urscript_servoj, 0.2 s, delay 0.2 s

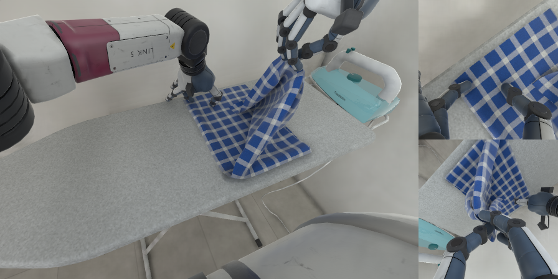R joints 168 69 63 126 -71 -92 -2, 476 -314 1102, 34 0 -94, 54 82 19, 0, tips 0 1 143, 23 -5 144, 0 16 148, -23 21 145. L joints 117 -14 74 54 100 62 -62, 667 -196 900, 27 -23 -93, -64 -76 0, 48, tips 0 31 146, 23 -102 129, 0 -35 147, -23 -102 129. Torso joints 127. Camera 215 -30 1263, 61 -26 -75, -38 -92 0
servoj([2.9304, 1.1997, 1.0955, 2.1912, -1.2447, -1.6018, -0.0307]) # right
rq_move(255) # right
set_thumb([0.000, 0.001, 0.143]) # right
set_index([0.023, -0.005, 0.144]) # right
set_middle([0.000, 0.016, 0.148]) # right
set_ring([-0.023, 0.021, 0.145]) # right
servoj([2.0383, -0.2390, 1.2840, 0.9496, 1.7391, 1.0826, -1.0805]) # left
rq_move(157) # left
set_thumb([0.000, 0.031, 0.146]) # left
set_index([0.023, -0.102, 0.129]) # left
set_middle([0.000, -0.035, 0.147]) # left
set_ring([-0.023, -0.102, 0.129]) # left
set_torso([0.127])

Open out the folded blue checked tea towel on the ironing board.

servoj([2.9314, 1.1987, 1.0963, 2.1894, -1.2440, -1.6025, -0.0314]) # right
set_thumb([0.000, 0.011, 0.137]) # right
set_index([0.023, -0.006, 0.143]) # right
set_middle([0.000, 0.004, 0.144]) # right
servoj([2.0356, -0.2396, 1.2798, 0.9501, 1.7359, 1.0817, -1.0781]) # left
rq_move(193) # left
set_thumb([0.000, 0.023, 0.145]) # left
set_middle([0.000, -0.034, 0.147]) # left
